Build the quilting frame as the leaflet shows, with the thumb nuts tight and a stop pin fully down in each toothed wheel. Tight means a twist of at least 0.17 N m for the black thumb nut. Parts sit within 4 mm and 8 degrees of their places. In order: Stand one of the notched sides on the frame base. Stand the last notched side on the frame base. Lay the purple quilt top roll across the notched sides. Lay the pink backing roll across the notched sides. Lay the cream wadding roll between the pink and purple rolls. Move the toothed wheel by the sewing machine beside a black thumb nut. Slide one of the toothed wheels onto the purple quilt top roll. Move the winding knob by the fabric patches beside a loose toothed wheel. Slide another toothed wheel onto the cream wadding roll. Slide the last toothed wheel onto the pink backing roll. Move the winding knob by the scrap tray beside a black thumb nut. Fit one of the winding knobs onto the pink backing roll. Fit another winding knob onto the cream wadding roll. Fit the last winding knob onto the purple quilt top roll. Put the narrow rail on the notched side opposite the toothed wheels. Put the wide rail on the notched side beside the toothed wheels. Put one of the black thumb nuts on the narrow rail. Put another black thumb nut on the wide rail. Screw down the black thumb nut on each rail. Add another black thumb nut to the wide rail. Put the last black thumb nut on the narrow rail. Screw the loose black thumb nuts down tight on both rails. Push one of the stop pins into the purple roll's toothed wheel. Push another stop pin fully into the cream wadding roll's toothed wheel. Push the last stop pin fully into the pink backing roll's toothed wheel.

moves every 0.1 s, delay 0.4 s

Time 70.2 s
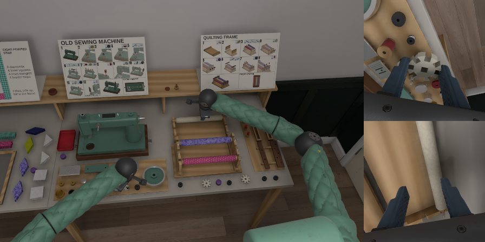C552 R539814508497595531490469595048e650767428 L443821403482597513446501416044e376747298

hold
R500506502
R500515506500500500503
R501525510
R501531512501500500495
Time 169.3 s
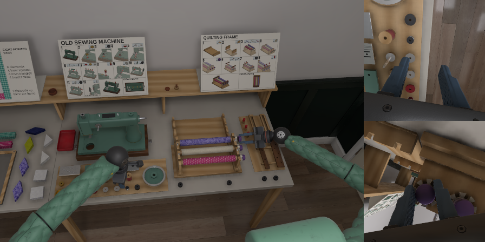C552 R589826479411541518509556418028e728790379 L445811403499600501493501400044e376747297

R501498497500500499500
R500498499
R500497500
R499498500
hold
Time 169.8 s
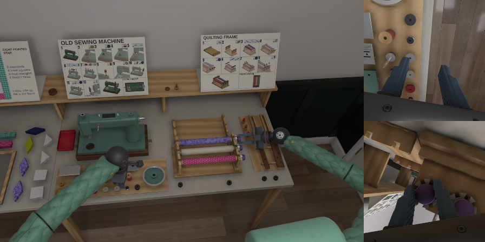C552 R588826479411541518509556418028e728790380 L445811403499600501493501400044e376747297

R500499500
hold
hold
R498499499
R496498499
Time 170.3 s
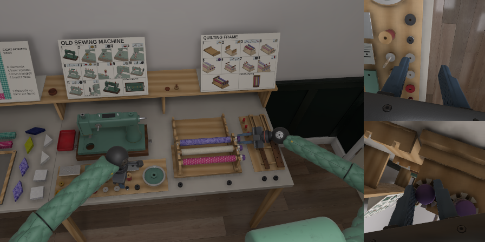C552 R588826479411542518510556418028e727790380 L445811403499600501493501400044e376747297

R494498499
R495498498
R496498498
hold
hold
